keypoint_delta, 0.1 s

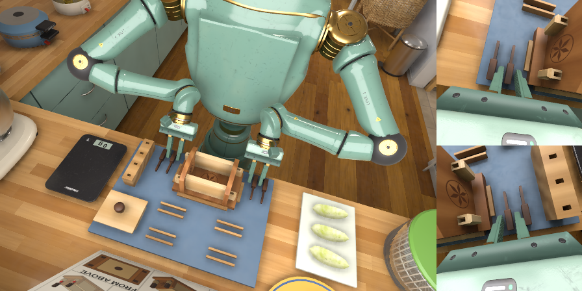R -85 724 467, -16 82 -55, -96 0 28, 24. L 185 725 388, -15 82 -55, -96 1 28, 24. Base. Camera 758, 7 81 58, 100 -9 0

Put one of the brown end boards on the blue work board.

R500493501 L500493501 B500500500
